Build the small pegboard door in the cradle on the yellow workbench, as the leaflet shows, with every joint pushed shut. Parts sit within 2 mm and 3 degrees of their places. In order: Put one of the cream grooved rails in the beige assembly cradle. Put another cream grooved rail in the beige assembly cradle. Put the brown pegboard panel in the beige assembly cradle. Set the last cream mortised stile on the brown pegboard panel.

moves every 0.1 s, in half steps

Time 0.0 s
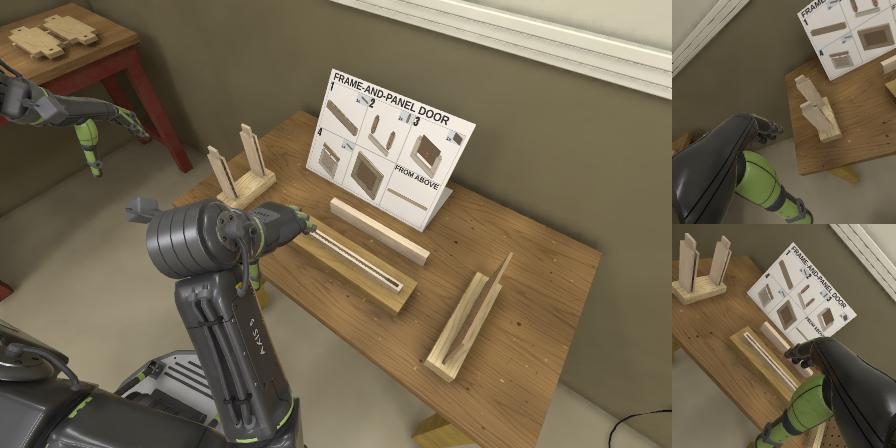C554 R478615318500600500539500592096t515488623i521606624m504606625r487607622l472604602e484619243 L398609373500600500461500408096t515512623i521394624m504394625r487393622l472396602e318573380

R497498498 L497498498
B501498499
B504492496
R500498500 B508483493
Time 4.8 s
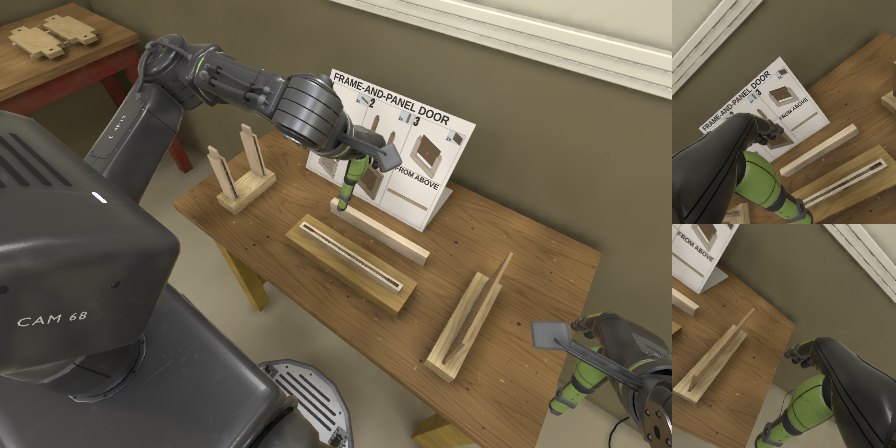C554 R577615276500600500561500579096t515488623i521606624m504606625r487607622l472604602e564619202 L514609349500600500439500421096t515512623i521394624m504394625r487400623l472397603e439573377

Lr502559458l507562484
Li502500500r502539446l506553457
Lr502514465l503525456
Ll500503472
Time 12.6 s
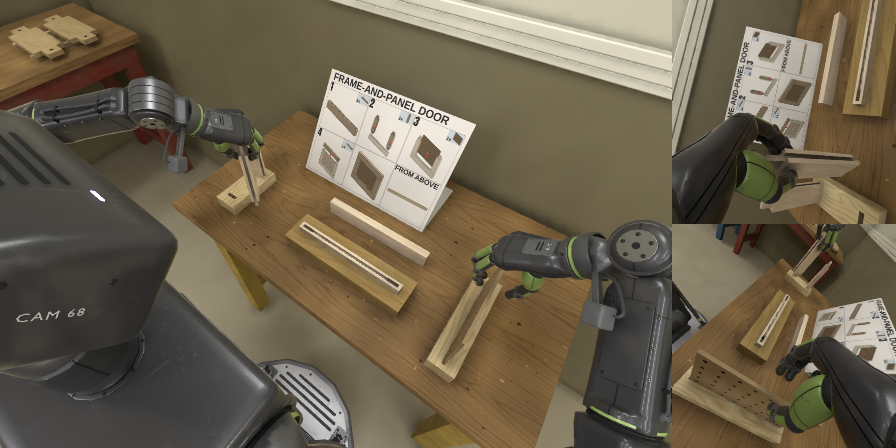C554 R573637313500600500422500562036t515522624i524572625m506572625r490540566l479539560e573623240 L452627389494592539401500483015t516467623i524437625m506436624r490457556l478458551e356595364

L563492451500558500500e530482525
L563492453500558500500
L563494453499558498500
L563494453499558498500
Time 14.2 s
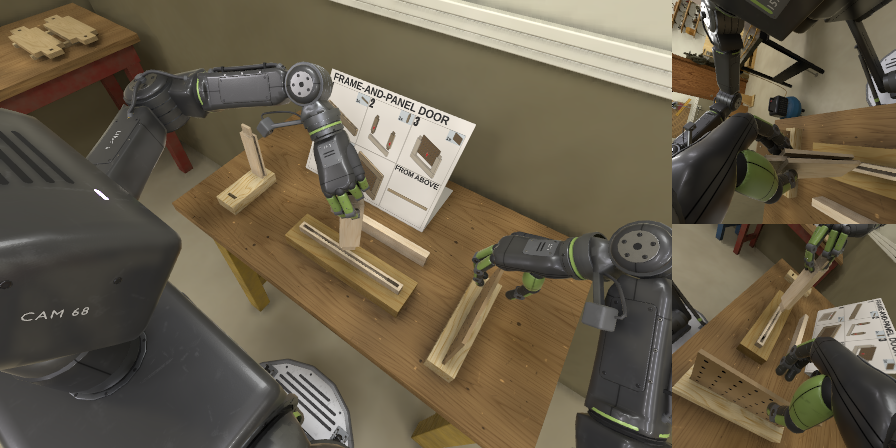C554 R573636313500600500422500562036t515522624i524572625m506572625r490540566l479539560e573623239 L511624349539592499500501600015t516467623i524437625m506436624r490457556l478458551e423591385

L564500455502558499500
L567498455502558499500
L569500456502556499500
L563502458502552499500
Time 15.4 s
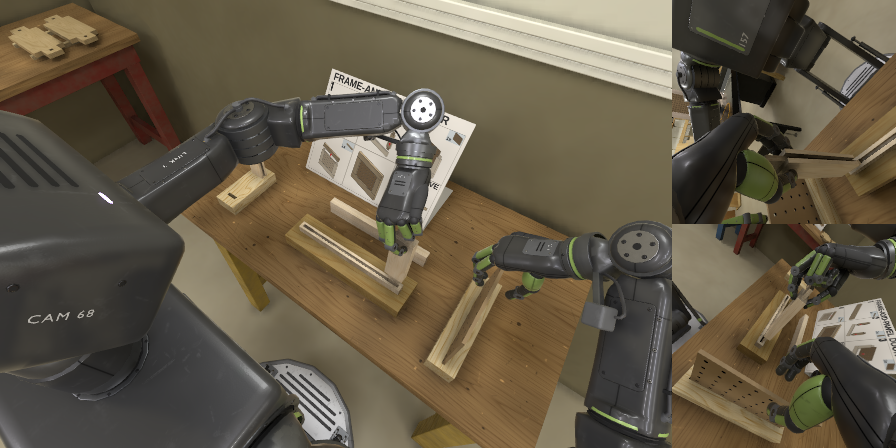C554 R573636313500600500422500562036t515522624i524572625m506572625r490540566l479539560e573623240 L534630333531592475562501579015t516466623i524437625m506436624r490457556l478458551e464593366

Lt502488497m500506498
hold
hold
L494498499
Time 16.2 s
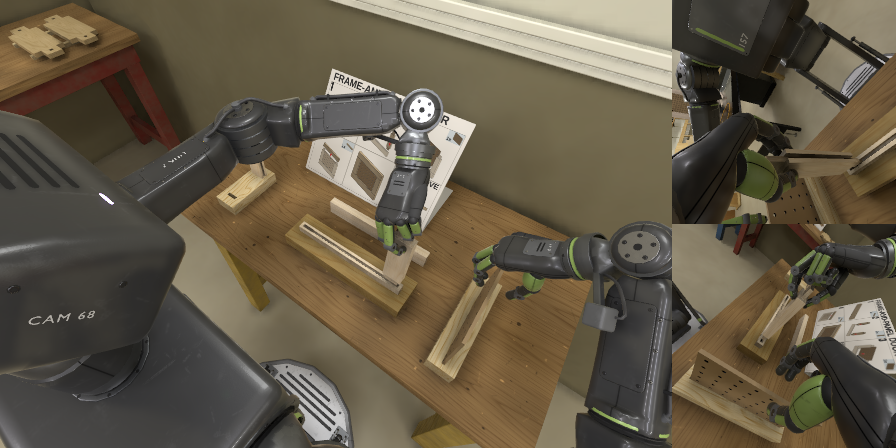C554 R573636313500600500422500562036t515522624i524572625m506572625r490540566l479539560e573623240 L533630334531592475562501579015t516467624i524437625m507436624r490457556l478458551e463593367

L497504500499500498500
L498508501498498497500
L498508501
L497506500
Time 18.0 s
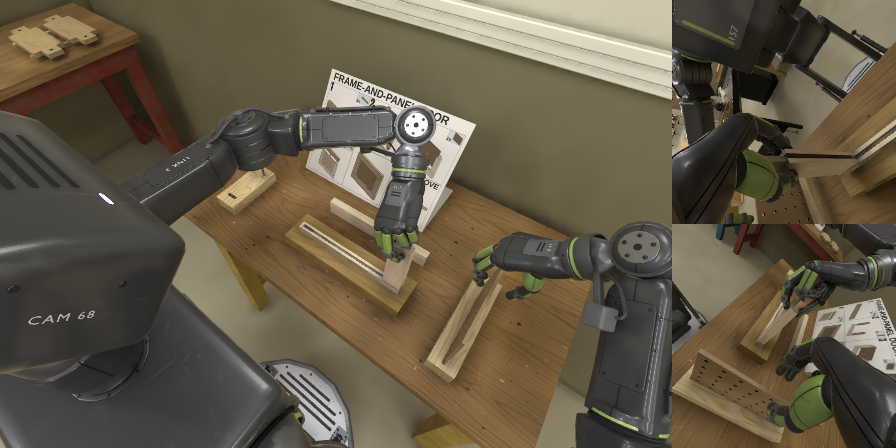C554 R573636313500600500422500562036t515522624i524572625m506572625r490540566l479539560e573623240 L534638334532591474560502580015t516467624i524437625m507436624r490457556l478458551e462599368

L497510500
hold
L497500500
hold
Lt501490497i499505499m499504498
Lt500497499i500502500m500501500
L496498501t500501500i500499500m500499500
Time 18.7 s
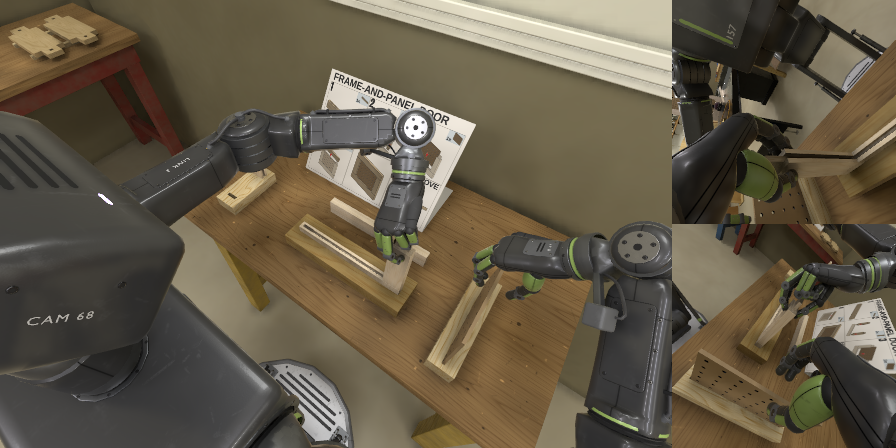C554 R573636313500600500422500562036t515522624i524572625m506572625r490540566l479539560e573623240 L534639334532591474560502580016t516467624i524436625m506435625r490457556l478458551e462600368

L496496501t500503500i500497500m501497500
L496490501t500505500i500495500m500495500
L490472503t500515500i500487500m500488500r500502504l501502502e498480504
L480450510500498500500t500513500i500491500m500491500r500501503l500501503
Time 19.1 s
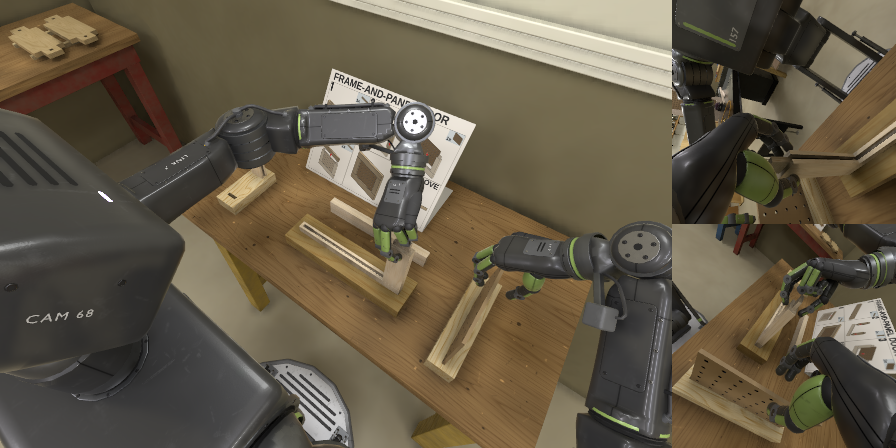C554 R573636313500600500422500562036t515522624i524572625m506572625r490540566l479539560e573623240 L533635335532591474560502580034t516477624i524427625m507427625r490458558l478459552e462598368

L468430520500496500500m500494500r500502507l501502506
L458422533501490502500t499503500i500499500r500501504l500501504
L451440544502472503500e437470539
L444470552502454506500t499501501i500499500r500500502l500500502e416482548
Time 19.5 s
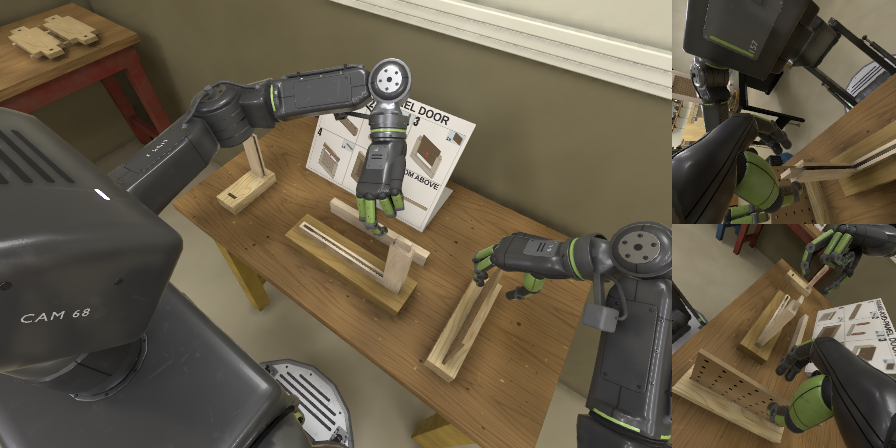C554 R573636313500600500422500562036t515522624i524572625m506572625r490540566l479539560e573623239 L524622343534592481547501588043t515482624i524424625m507424625r490459562l478460557e452591375

L441490554501444507500r500500502e403494548
L441498554501442507500r500500502e400500541
L444498552501444507500r500500502l500500502e405496531
L447500552499444508500m499499501e408496522
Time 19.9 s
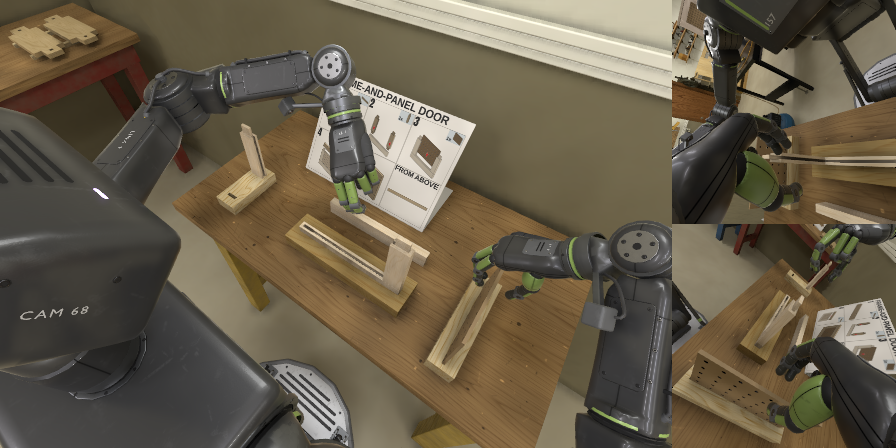C554 R573636313500600500422500562036t515522624i524572625m506572625r490540566l479539560e573623239 L512621355534594496506502600044t515483625i524423625m507424625r490459565l478460559e430590384

L446498555499444508500r500501501e410494515
L443500557499444508500r500501501e411496509
L442496559498444507500e410492505
L442500559498444507500
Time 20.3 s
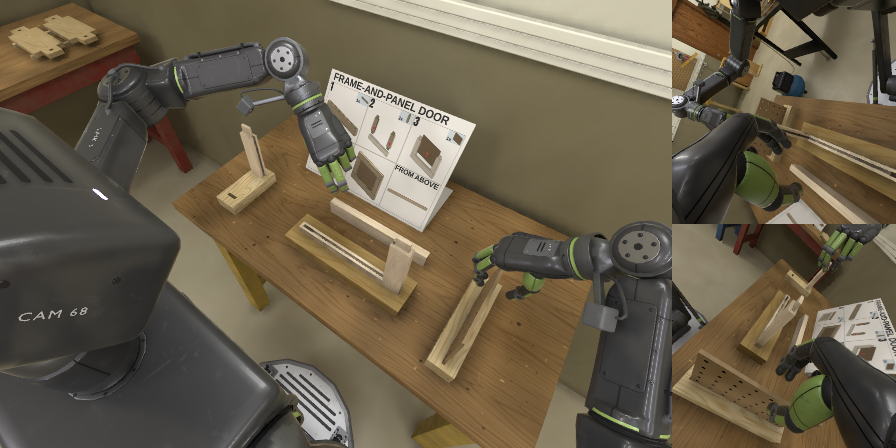C554 R573636313500600500422500562036t515522624i524572625m506572625r490540566l479539560e573623239 L500622368527596508464503593045t515483625i524423625m506423626r490460566l478460560e410588386

L442502556498444507500
L444504552496442508500
L447500552495442507500
L446496555497444505500
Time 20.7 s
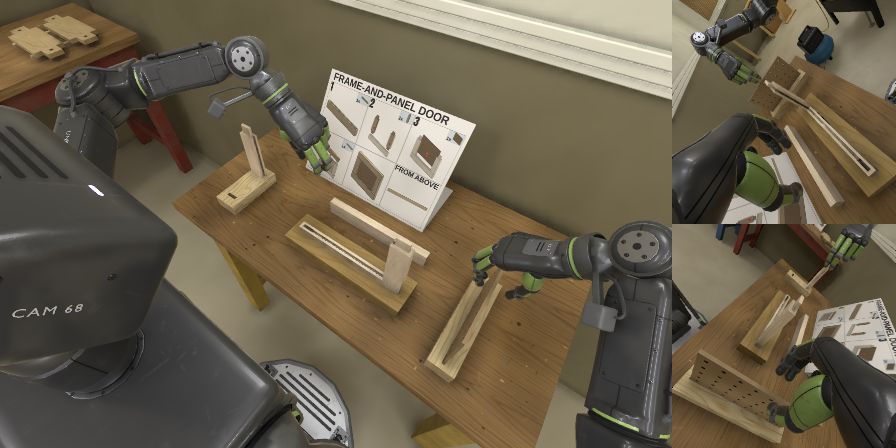C554 R573636313500600500422500562036t515522624i524572625m506572625r490540566l479539560e573623239 L488622381517597515428502569045t515483625i524423625m506423626r490460566l478460560e393588384

L445496556494444505500e436494479
L445498553494444505500e443494479
L445498553494444505500e448500480
L447498552494444502500e450500478
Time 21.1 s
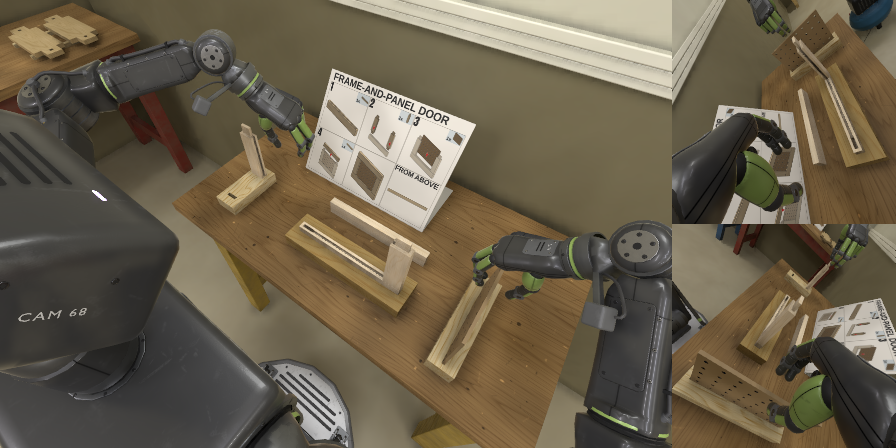C554 R573636313500600500422500562036t515522624i524572625m506572625r490540566l479539560e573623240 L475622393508599515406502533045t515483625i524423625m506423626r490460566l478460560e380587379

L449500555494442502500
L450498557492442503500
L449500558491444502500
L446500558493444501500
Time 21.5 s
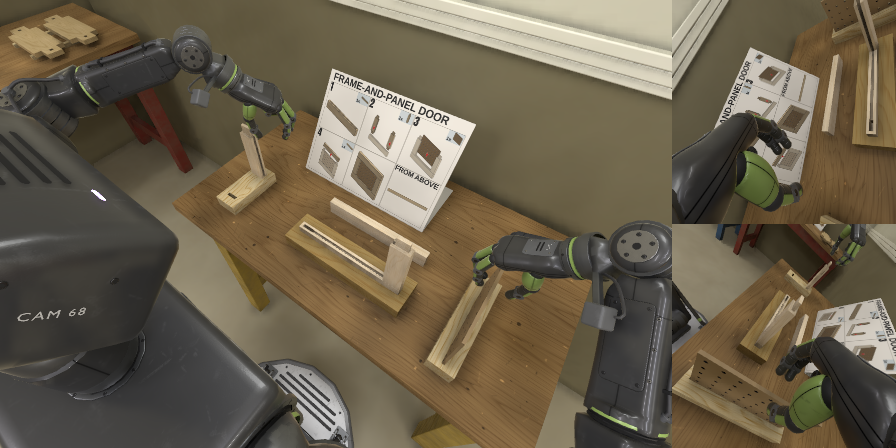C554 R573636313500600500422500562036t515522624i524572625m506572625r490540566l479539560e573623240 L464623405501599510400502490045t515483625i524423625m506423626r490460566l478460560e371588375

L443500557494444499500
R499498498 L442500559493444498500
L442500559493442498500
L443502557493442498500
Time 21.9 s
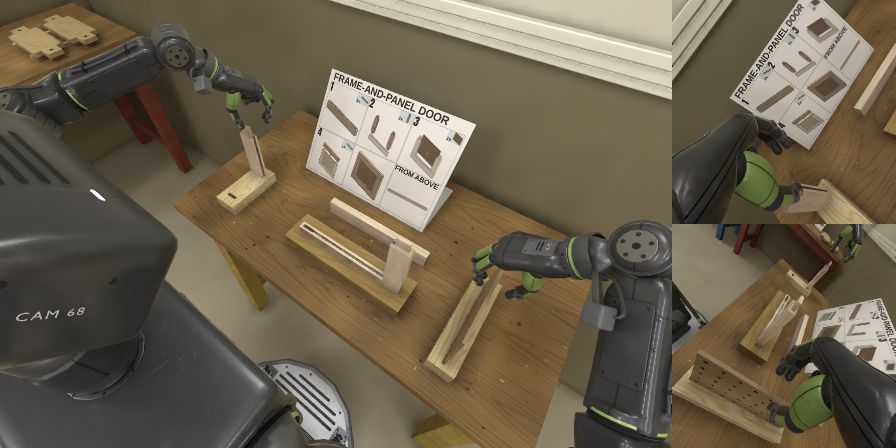C554 R573636313500600500422500562036t515522624i524572625m506572625r490540566l479539560e573623240 L451623418499600505414502449045t515483625i524423625m506423626r490460566l478460560e365590371

L445502556493444498500
L450504552495448497500
L461514538496460498500
L473524524497476500500
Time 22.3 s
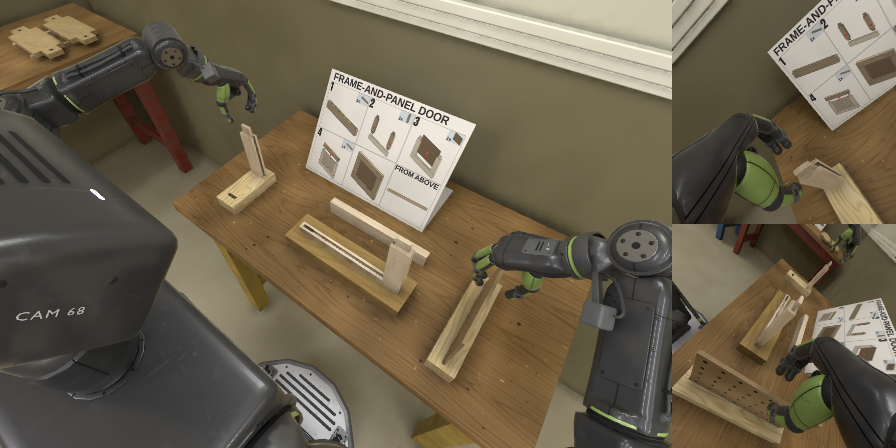C554 R573636313500600500422500562036t515522624i524572625m506572625r490540566l479539560e573623240 L442626428500600500436500423045t515483625i524423625m506423626r490460566l478460560e363592369

L486518511500488500500
hold
hold
hold
hold
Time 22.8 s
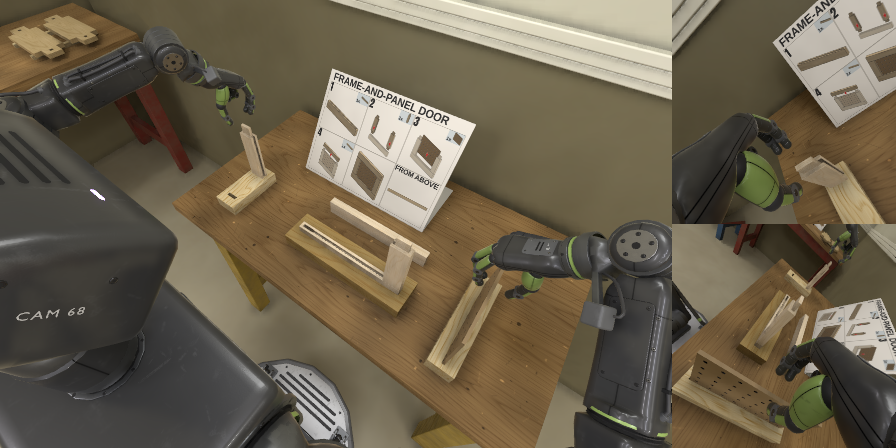C554 R573636313500600500422500562036t515522624i524572625m506572625r490540566l479539560e573623240 L441628429500600500438500421045t515483625i524423625m506423626r490460566l478460560e362592369

hold
L503496498
L505496496
hold
L502498496
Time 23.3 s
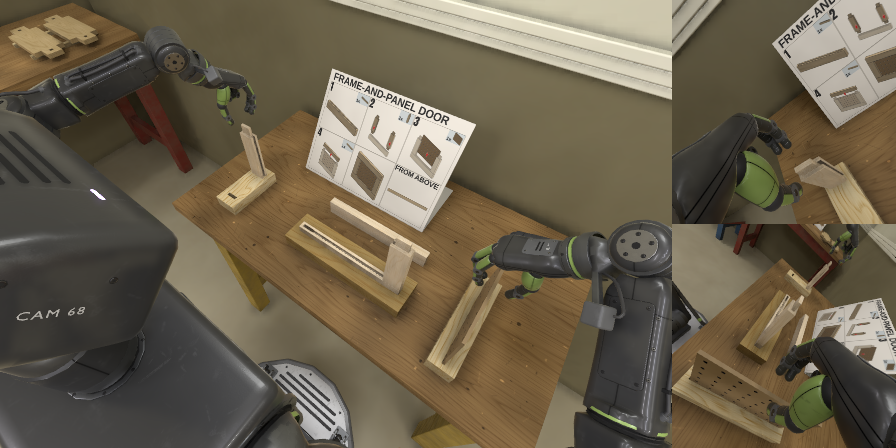C554 R573636313500600500422500562036t515522624i524572625m506572625r490540566l479539560e573623240 L441628429500600500438500421045t515483625i524423625m506423626r490460566l478460560e362592369

hold
hold
L502522496m500501500
L505546493e499502498
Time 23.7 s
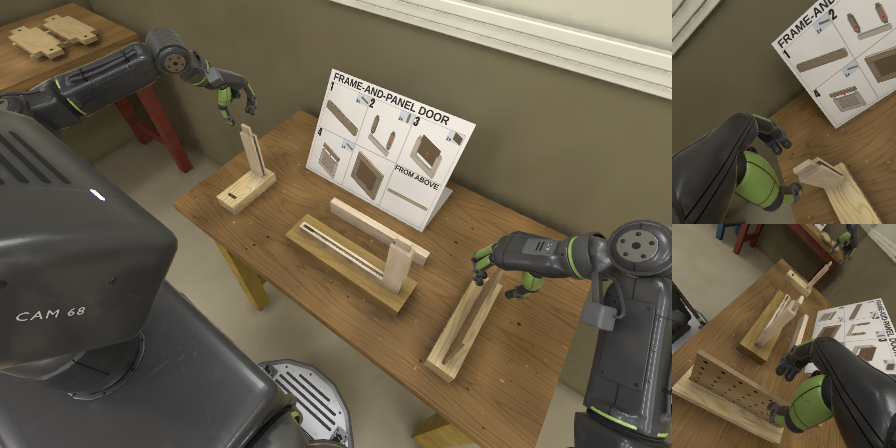C554 R573636313500600500422500562036t515522624i524572625m506572625r490540566l479539560e573623240 L442630429500600500438500421045t515483625i524423625m506423626r490460566l478460560e362593369

L504564492
L504570492t500499500
L501570494t501494499i499502500m500503499r500500499l501500499
L500560497t500495500i499505500m500505500r500499500l501501500
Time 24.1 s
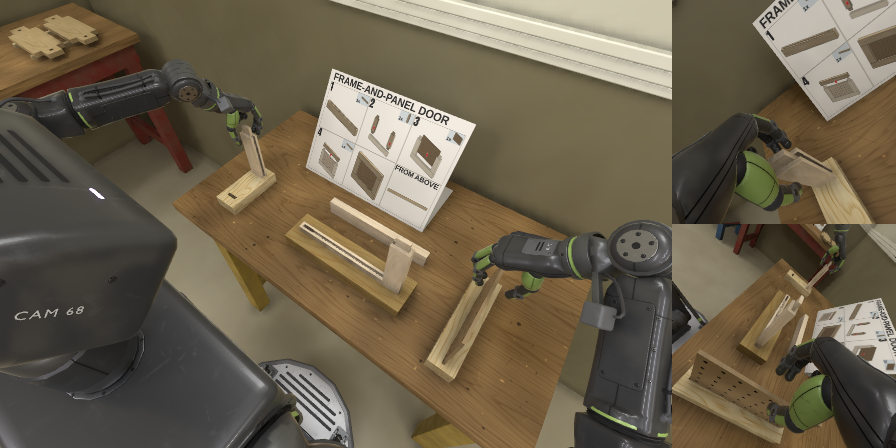C554 R573636313500600500422500562036t515522624i524572625m506572625r490540566l479539560e573623240 L443645428500600500438500421043t515482625i524424625m506424625r490460566l478460560e362595369

L500546497t500495500m500505500
L502532496t500501500i500501500m501500500
L502516496t500495499i500502500m500502499r500500499
Lt501489497i500505499m500505498r500500497l500500498
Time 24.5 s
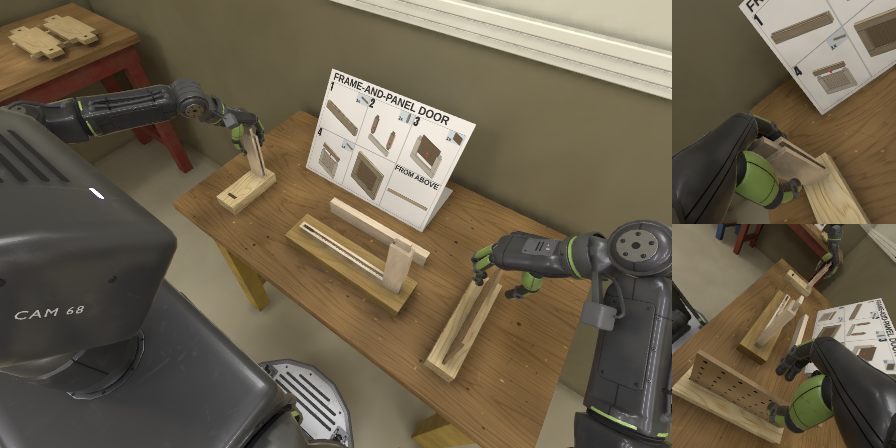C554 R573636313500600500422500562036t515522624i524572625m506572625r490540566l479539560e573623240 L443653427500600500438500421035t515478624i523428625m506428625r490459566l479461560e362596369

Lt501483497i500508499m500508498
Lt501491498i500505499m500505499r500500497l501500497
L499496498t500493499i500504500m500504500r500500497l501499497
hold
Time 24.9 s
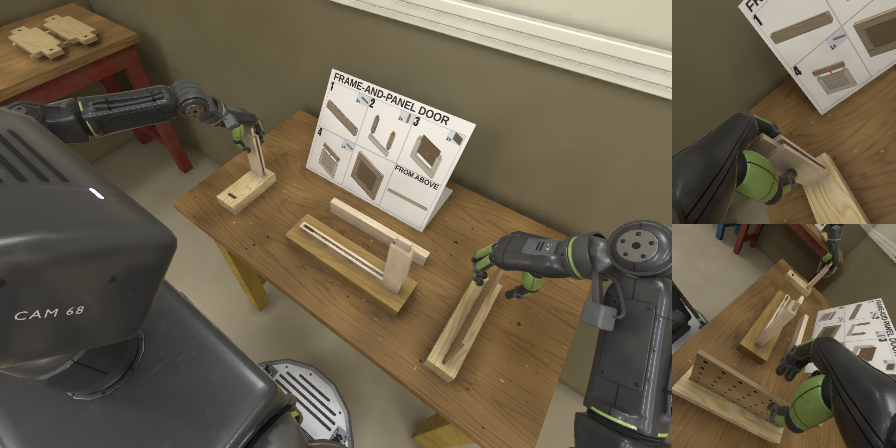C554 R573636313500600500422500562036t515522624i524572625m506572625r490540566l479539560e573623240 L443653427500600500438500421017t516466622i523434624m506434624r490459562l480461556e362596369

Lt500494499i499504499m500504499r500500497l500500498
Lt500493498i499505499m500506499r500500497l500500498
Lt500492498i499505499l500500498
Li500505499r500499497l500499498
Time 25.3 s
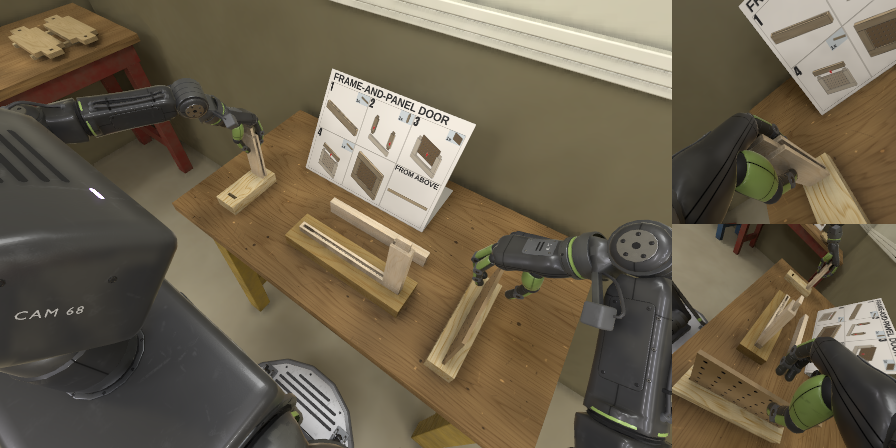C554 R573636313500600500422500562036t515522624i524572625m506572625r490540566l479539560e573623240 L443653427500600500438500421016t516466623i523435625m506435624r490460559l479461554e362596369

L499494498t501490497i500506499m500506498l500499498
L500474500t501489497
L503448498t501488497r499499499l500499499
L509428485m499507498
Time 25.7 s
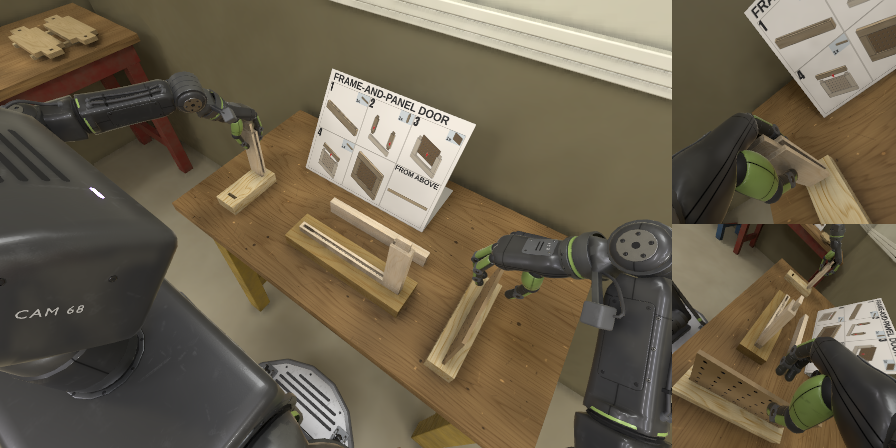C554 R573636313500600499422500562036t515522624i524572625m506572625r490540566l479539560e573623240 L443648428500600500438500421015t516466623i524435625m507436625r490459557l479459552e362595369

L518420471i499507498l500499499
L533440448r500499499
L548464429e515482509
L558478421
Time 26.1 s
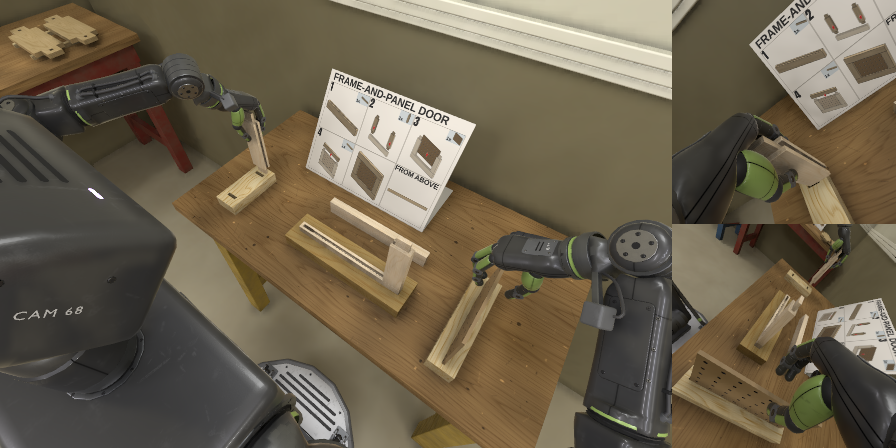C554 R572636313500600500422500562036t515522624i524572625m506572625r490540566l479539560e573623240 L450636418500600500438501421015t516466624i524436625m506436625r490458556l478458551e363592370

L559480420
L561484416
L560488415
L557494414
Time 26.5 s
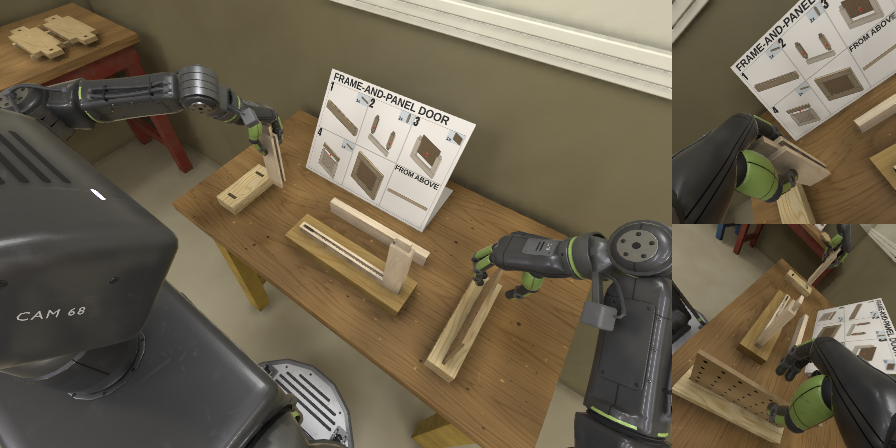C554 R573636313500600500422500562036t515522624i524572625m506572625r490540566l479539560e573623240 L463632400500600501438501421015t516466624i524436625m506436625r490457556l478458551e371589375

L558496416e559476527
L561498416e571472528
L560498417502500499500e579474527
L553506425e577482523
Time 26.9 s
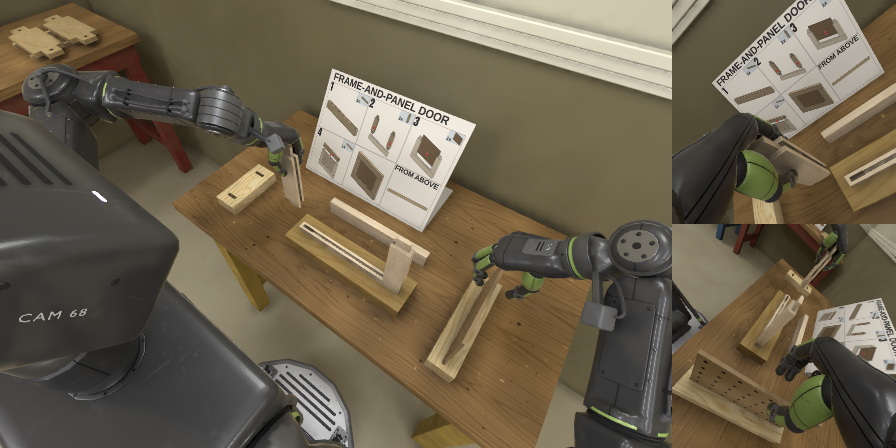C554 R573636313500600500422500562036t515522624i524572625m506572625r490540566l479539560e573623240 L477632382501600501438501421015t516466624i524436625m506436625r490457556l478458551e386584381

L543516438e570490518
L524526463
L506528485
L498518497
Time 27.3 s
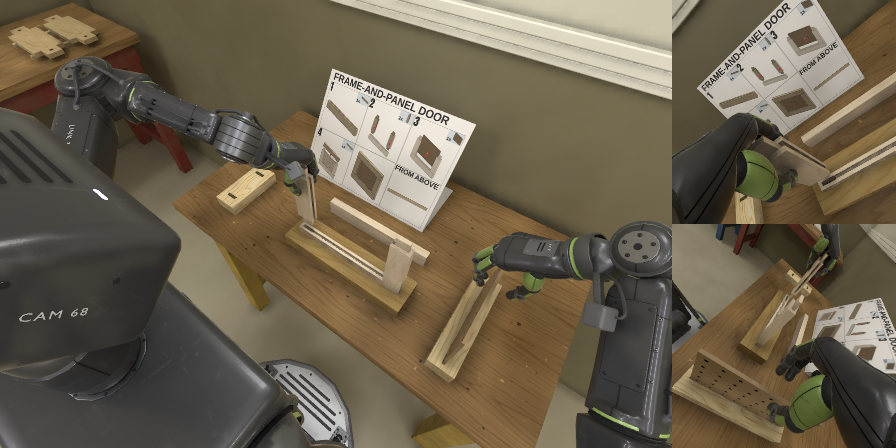C554 R573637313500600500422500562036t515522624i524572625m506572625r490540566l479539560e573623240 L483638374500600501438501421015t516466624i524436625m506436625r490457556l478458551e396584384

L497504500499500498500t500487496i499506499
L497498500
hold
hold
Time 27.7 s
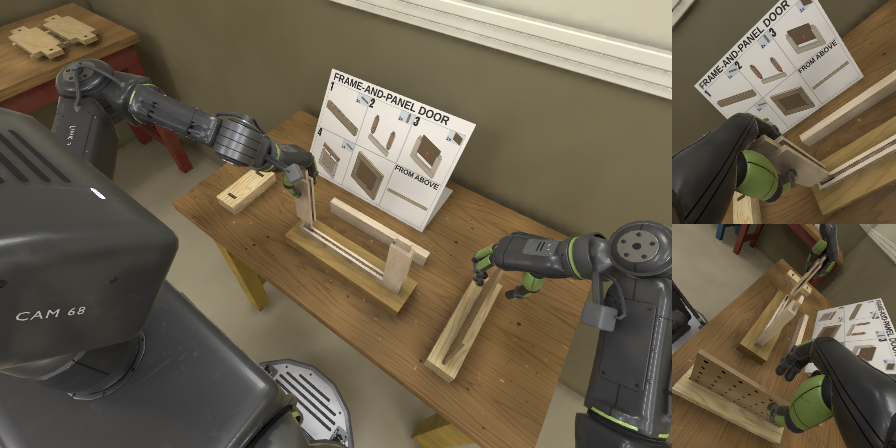C554 R573636313500600500422500562036t515522624i524572625m506572625r490540566l479539560e573623240 L483639374501600501438501421015t516466624i523436626m506436625r490457556l478458551e396584384

hold
hold
L497498500
L496498501
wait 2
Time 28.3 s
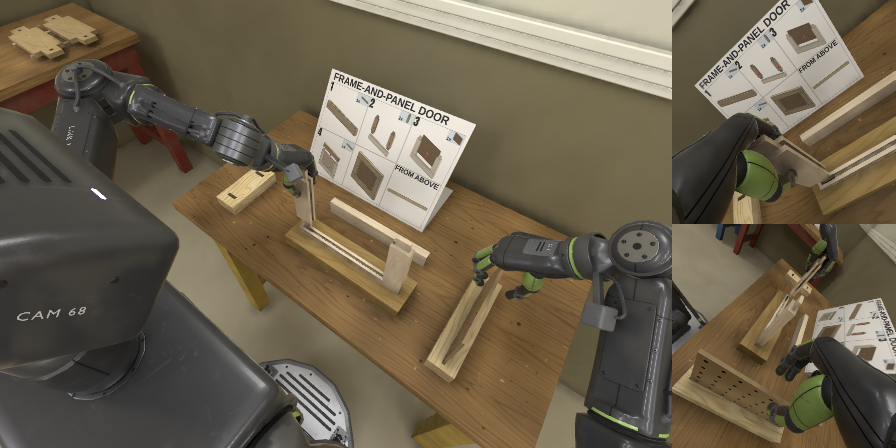C554 R573636313500600500422500562036t515522624i524572625m506572625r490540566l479539560e573623240 L483639374501600501438501421015t516466624i523436626m506436625r490457556l478458551e395585384

hold
L496500495499502498500
L495502494499502496500
L494502492499502496500
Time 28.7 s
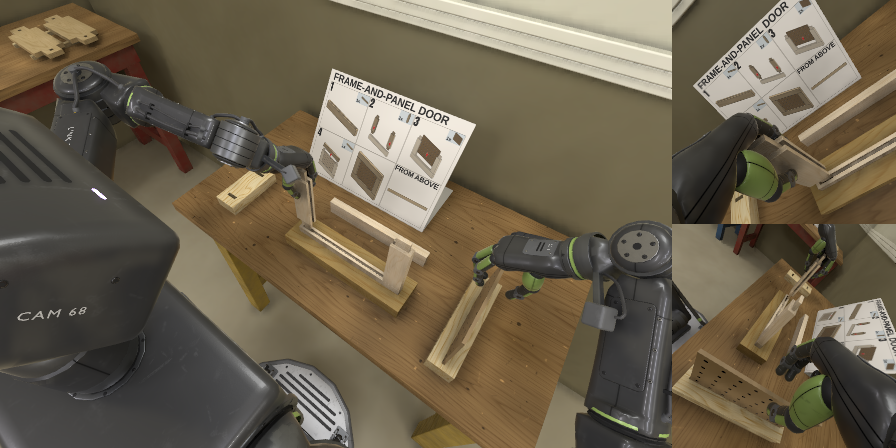C554 R573636313500600500422500562036t515522624i524572625m506572625r490540566l479539560e573623240 L482639373503600500438502422015t516466624i523436626m506436625r490457556l478458551e394585383

L494502492499504496500
L496502495
L498502497
L499504498
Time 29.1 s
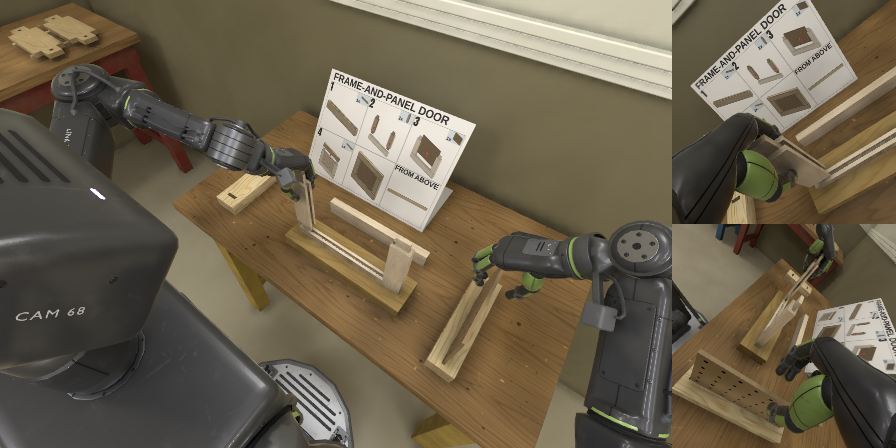C554 R573636313500600500422500562036t515522624i524572625m506572625r490540566l479539560e573623240 L482640372504600500436503423015t516466624i523436626m506436625r490457556l478458551e393586383

L497508500
L497510500
L497510500
hold
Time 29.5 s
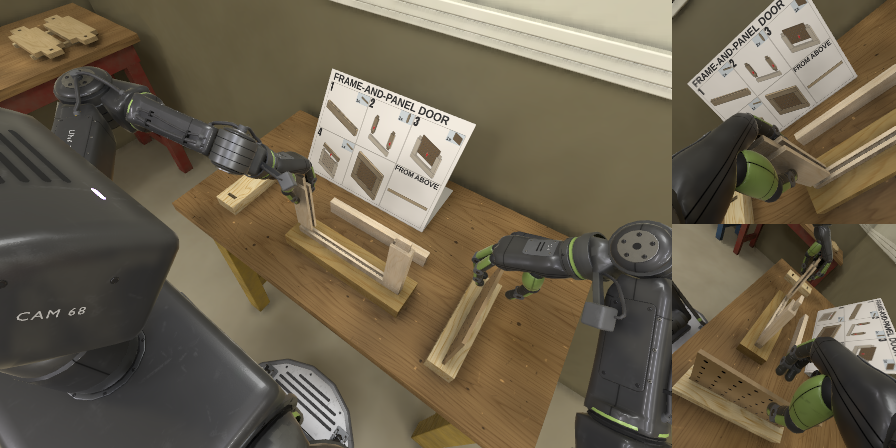C554 R573636313500600500422500562036t515522624i524572625m506572625r490540566l479539560e573623240 L482643373504600500436502423015t516466624i523436626m506436625r490457556l478458551e393588383

hold
hold
L500508497500500503500
L502520499
L502522499501498502500
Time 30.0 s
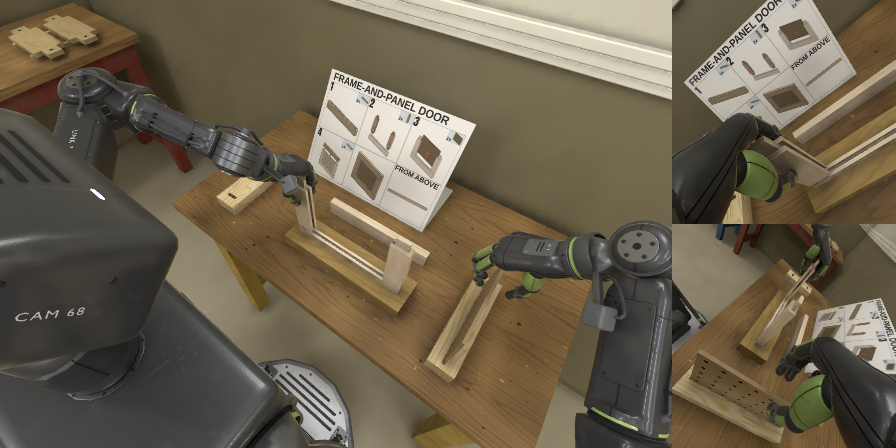C554 R573636313500600500422500562036t515522624i524572625m506572625r490540566l479539560e573623240 L482645373503600499436501423015t516466624i523436626m506436625r490457556l478458551e394588384

L500518497
L498508497
hold
L496504498
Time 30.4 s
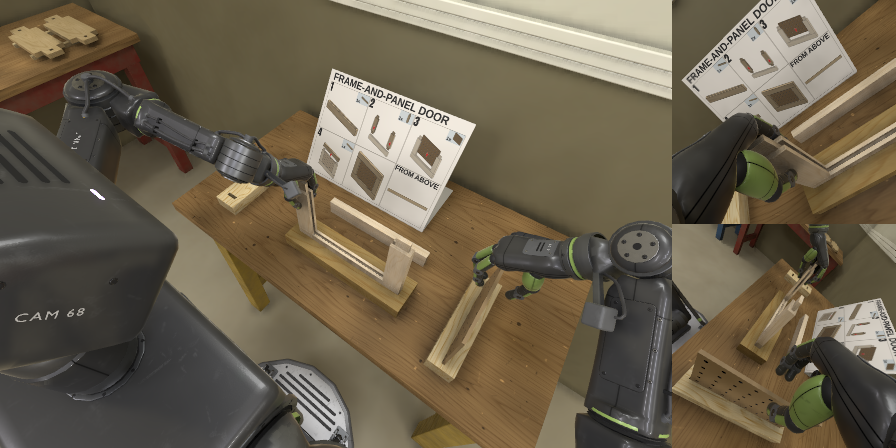C554 R573636313500600500422500562036t515522624i524572625m506572625r490540566l479539560e573623240 L483647372503600500437502422015t515466624i523436626m506436625r490457556l478458551e395590384

hold
R497500500t500502500 Lt501490497i500504499m500506498
R498516497t500506499i499498500m500498499r500500499l500500499 L498502497t500497499i500501499m500502499
R496534495t500503500i500496500m500496500r499500500l500499500 L499500498t500501500i500499500m500499500
R496544495t500504499i500498500m500498500r500500499 L499498498t500503500i500497500m500497500
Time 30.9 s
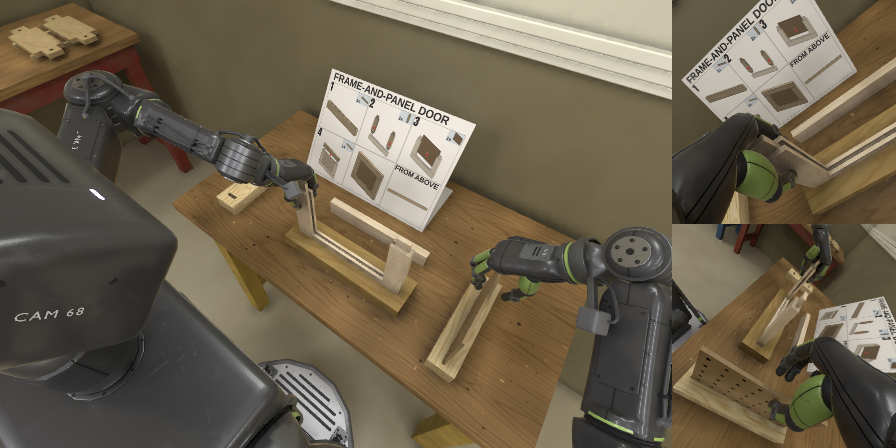C554 R572640313500600499422500562030t515526624i523570625m506571625r490540566l479539559e572625238 L483647372503600500437502422017t515467624i523435625m506435625r490457556l478458551e395590384

R496546498t500503500i500497500m500497500r500500501 L499492498t500505500i500495500m500495500
R498538497i500496500m500496500 L498474497t500515500i500488500m500487500r500500503l500501504
R498528497 L498452497t500513501i500491500m500490500r500501504l500501503e496470495
R498514497t500503500i500496500m500496500 L496428498m500494500r500502507l501502506
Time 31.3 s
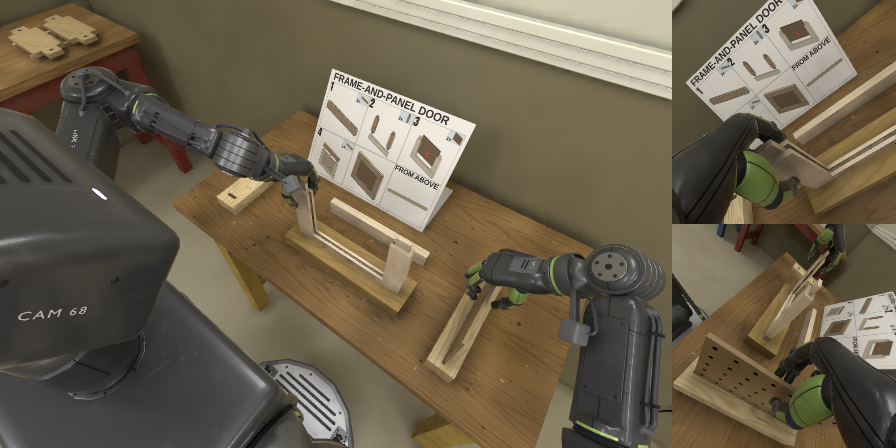C554 R572649312500600500422500562023t515528624i524566625m506566625r490540567l479539560e571628236 L483642372503600500437502422039t515479624i523425626m506424625r490458558l478459553e395587384

Ri500496500m500496500 L494414499r500501504l500500503
Rt500503500i500496500m500496500 L494412502r500499504l500500503
R497498500t500503500i500496500m500496500 L492422503r500500502l500500502
Ri500496500m500496500 L494440502r500500502
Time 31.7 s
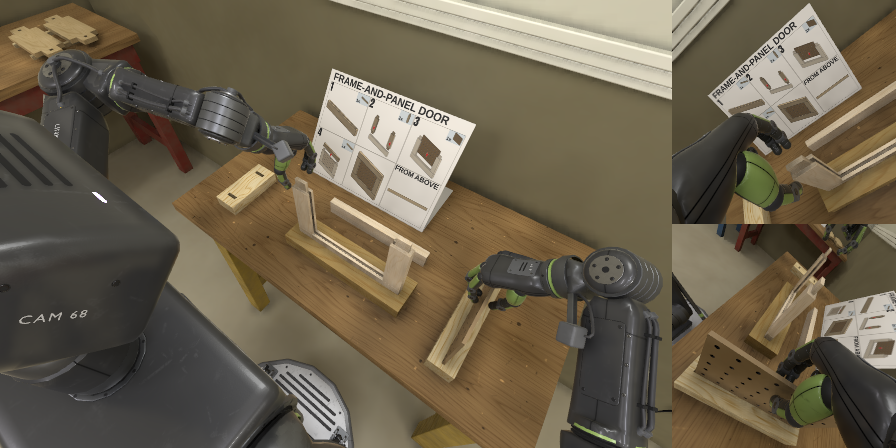C554 R572650312500600500422500562015t515531624i524561625m506562625r490540567l479539560e571629235 L482624373503600500437502422044t515482625i523424625m506424625r490458564l478460557e392579382

Rt500503500i500496500m500496500 L497458500
Rt499503500i500495500m500495500 L500478500r500501501l500500501
Rt499503500i500495500m500495500 Lr500501501
Rt500503500i500495500m500495500
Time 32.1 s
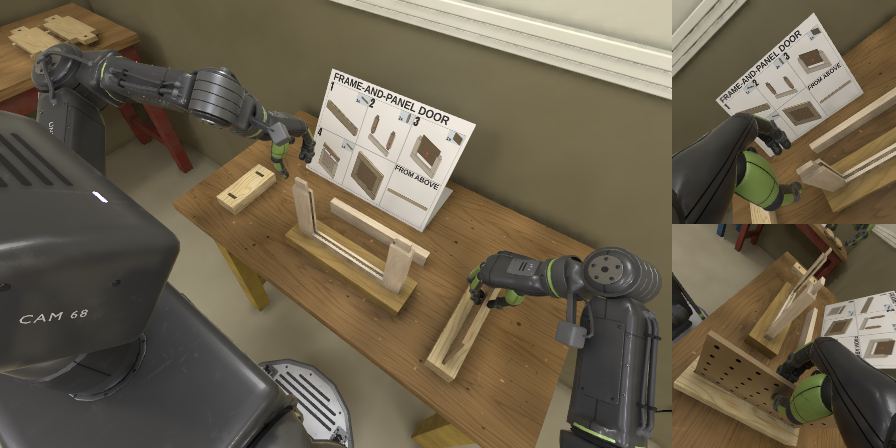C554 R572650312500600500422500562006t515535624i524556625m506556625r490540567l479539560e571629235 L482619373503600500437502422044t515482625i523424625m506424625r490460565l478460559e392577381

Rt500503500i500495500m500495500 Lr500500501l501501501
Rt500501500i500499500m500500499r500500499
Rt501507498i499498499m500498499r500500498l500501499
Rt502513495i498496497m500496497r500500497l501500497
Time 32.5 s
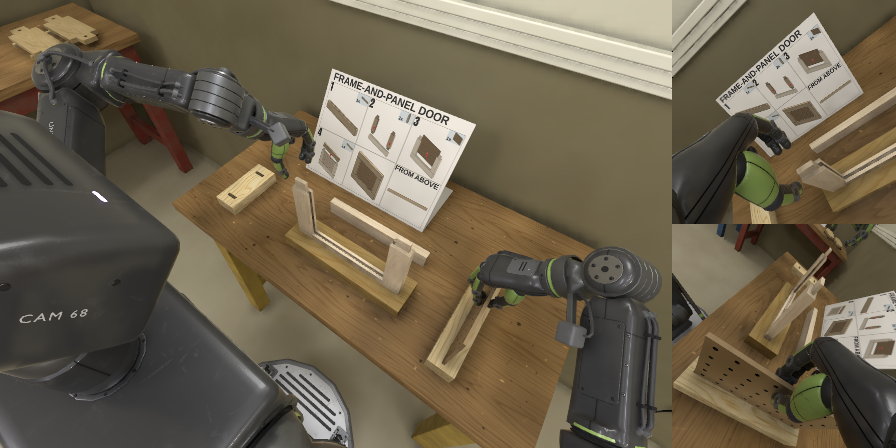C554 R572650312500600500422500562004t515535624i524554626m506554625r490540566l479539560e571629235 L482619373503600500437502422044t515482625i523424625m506424625r490460566l479461560e392577381

R497498500t502515494i498493497m499494497r500500497
Rr500500497l501500497
Ri499492498m499493497r500500497l501500497
Rt501513496i498492497r500500497
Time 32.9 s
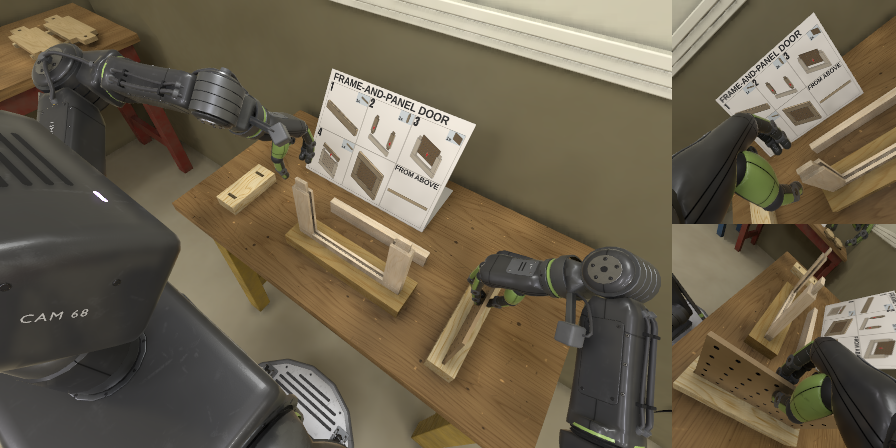C554 R572650312500600500422500562001t515537623i524553626m506554625r490540562l479539555e571629235 L482619373503600500437502422044t515482625i523424625m506424625r490460566l479461560e392577381

Rr500500497l500500498
R498482501i498493497r500500497l500500498 L490500516494500492500e468510495
R498454501 L473504544481500479500e419538485
R498426501t502515495r500501498l500501498 L459512568470500465500e387562469
